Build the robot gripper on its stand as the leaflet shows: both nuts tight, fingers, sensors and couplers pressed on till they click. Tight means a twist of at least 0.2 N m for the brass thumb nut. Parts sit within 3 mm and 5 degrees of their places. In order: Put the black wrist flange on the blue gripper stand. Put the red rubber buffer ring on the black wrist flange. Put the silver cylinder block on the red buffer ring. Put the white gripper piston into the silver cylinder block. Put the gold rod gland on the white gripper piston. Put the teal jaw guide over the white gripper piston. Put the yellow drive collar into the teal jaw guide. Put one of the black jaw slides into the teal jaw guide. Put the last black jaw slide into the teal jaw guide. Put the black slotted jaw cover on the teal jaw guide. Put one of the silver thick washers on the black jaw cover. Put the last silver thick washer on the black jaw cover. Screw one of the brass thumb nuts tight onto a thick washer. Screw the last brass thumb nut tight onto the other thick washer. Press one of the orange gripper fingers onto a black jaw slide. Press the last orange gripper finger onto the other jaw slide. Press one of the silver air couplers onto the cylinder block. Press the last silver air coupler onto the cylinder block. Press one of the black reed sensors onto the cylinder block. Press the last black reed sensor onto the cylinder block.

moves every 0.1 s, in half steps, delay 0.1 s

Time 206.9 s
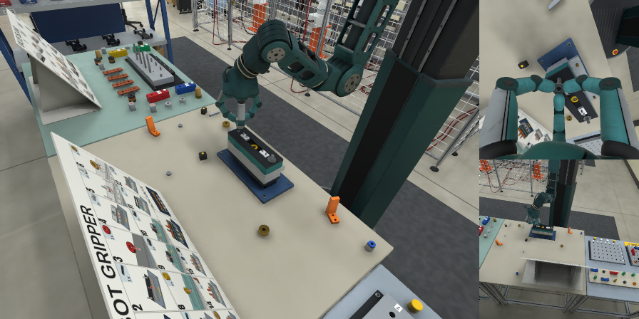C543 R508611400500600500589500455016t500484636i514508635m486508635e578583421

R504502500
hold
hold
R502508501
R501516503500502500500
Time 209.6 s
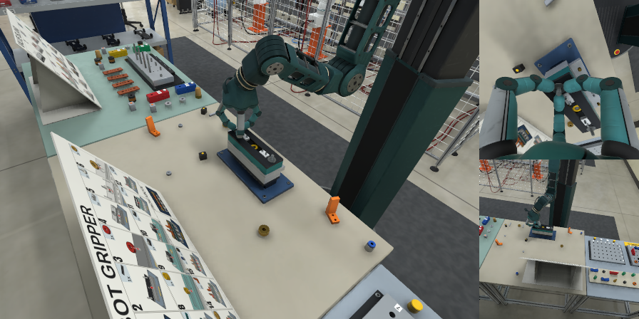C543 R508618400500600500589500454020t500482636i516509635m484509635e581584422

R504492502t500490501i509505501m491505501
R503482497500498500500
R507474477500490500500
R513474451500480500500t500499500
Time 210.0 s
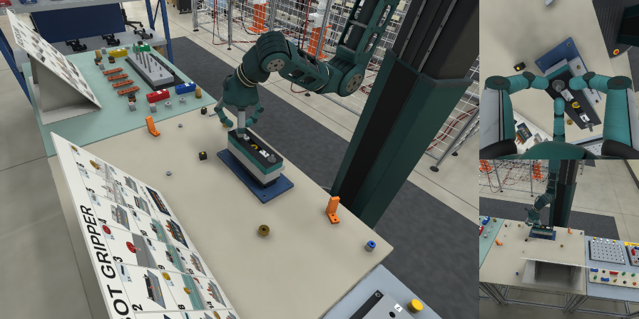C543 R508614398500600500590500457039t500472637i524514636m476514636e579583421

R521484422500470500500
R525496400500460500500
R527500390500458500500
R528502388500460500500
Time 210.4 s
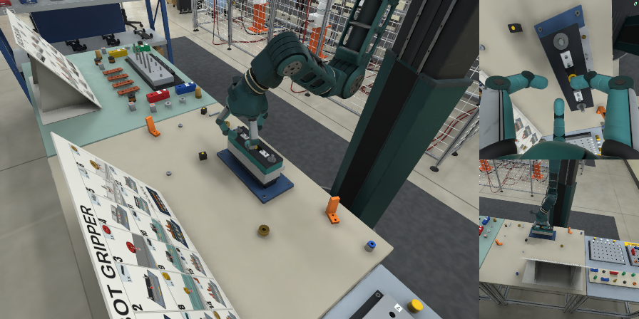C543 R513612378500600501599500483040t500472637i524514636m476514636e578582415

R529504386498460499500
R528512388498462499500
R528530395498464499500
R525548402498468499500
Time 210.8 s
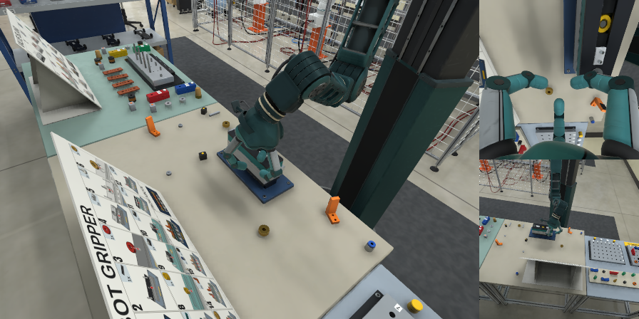C543 R519615353500600501599500512040t500472637i524514636m476514636e576580405

R522564414498472499500
R518574430498478499500
R512568453497484501500
R505552476496490500500
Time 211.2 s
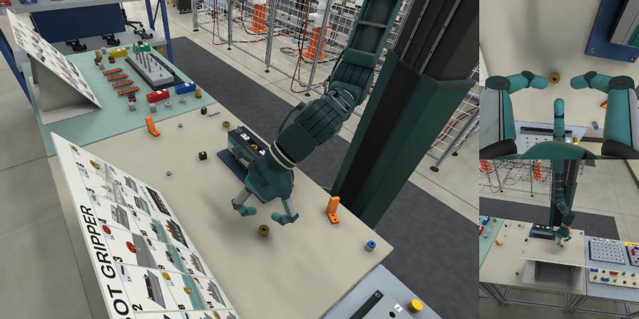C543 R523630336500600502596500529040t500472637i524514636m476514636e575577399

R500532494
R497516503
hold
hold
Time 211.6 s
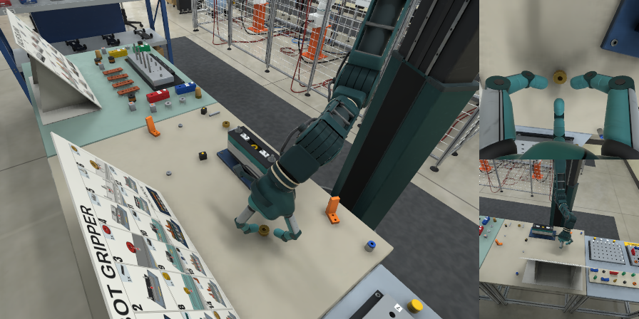C543 R524634333500600501595500531040t500472637i524514636m476514636e575577399

hold
hold
hold
hold
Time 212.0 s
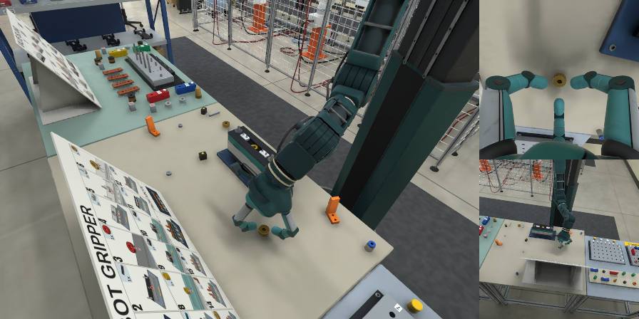C543 R523634335500600500595500531040t500472637i524514636m476514636e575578400

hold
hold
hold
R503516503
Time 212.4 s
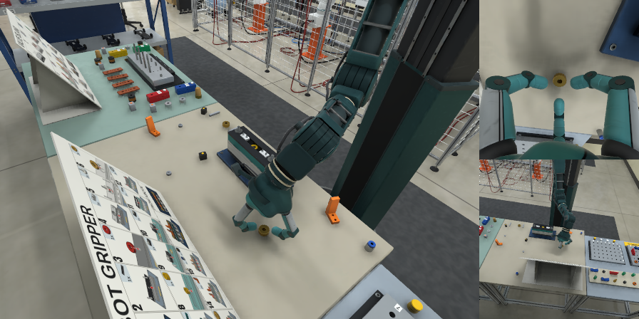C543 R523634334500600500595500531040t500472637i524514636m476514636e575578399

R503532503
R502534505
R502526505
R501514507
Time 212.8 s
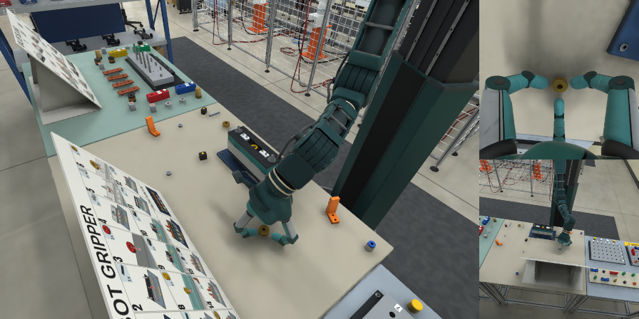C543 R524641334500600501595500531040t500472637i524514636m476514636e575578399

hold
hold
R500500504
hold
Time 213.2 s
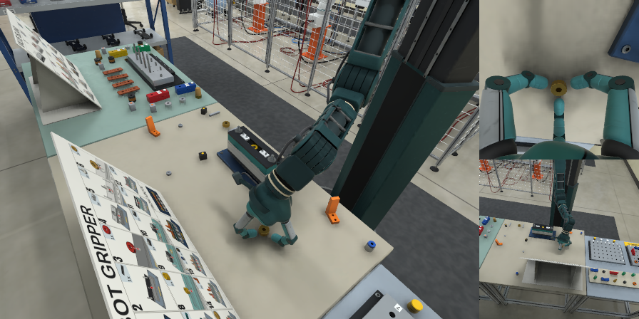C543 R523641334500600500595500531040t500472637i524514636m476514636e575578399

hold
hold
hold
R498498506
